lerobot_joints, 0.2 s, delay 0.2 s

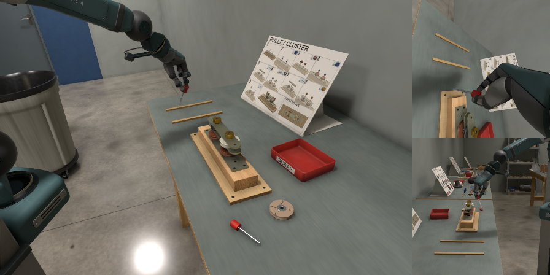R joints 39 9 108 23 -29, 483 -341 204, -9 -31 -95, 96 -27 -1, 4, tips 15 33 124, 16 60 125, 7 45 63. Torso joints 580. Base. Camera -323 -593 505, 84 20 -51, 19 -98 -7
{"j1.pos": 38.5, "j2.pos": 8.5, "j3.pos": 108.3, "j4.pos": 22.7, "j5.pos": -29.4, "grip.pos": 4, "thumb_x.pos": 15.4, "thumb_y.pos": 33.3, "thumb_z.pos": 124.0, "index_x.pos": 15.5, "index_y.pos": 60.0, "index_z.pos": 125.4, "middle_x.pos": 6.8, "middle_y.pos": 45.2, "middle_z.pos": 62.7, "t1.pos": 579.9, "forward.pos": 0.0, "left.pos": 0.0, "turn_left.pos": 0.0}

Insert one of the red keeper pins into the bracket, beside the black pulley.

{"j1.pos": 40.3, "j2.pos": 7.8, "j3.pos": 110.0, "j4.pos": 18.4, "j5.pos": -38.5, "grip.pos": 0, "thumb_x.pos": 16.4, "thumb_y.pos": 47.1, "thumb_z.pos": 119.4, "index_x.pos": 17.5, "index_y.pos": 45.9, "index_z.pos": 120.4, "middle_x.pos": 6.8, "middle_y.pos": 44.5, "middle_z.pos": 62.9, "t1.pos": 579.9, "forward.pos": 0.0, "left.pos": 0.0, "turn_left.pos": 0.0}
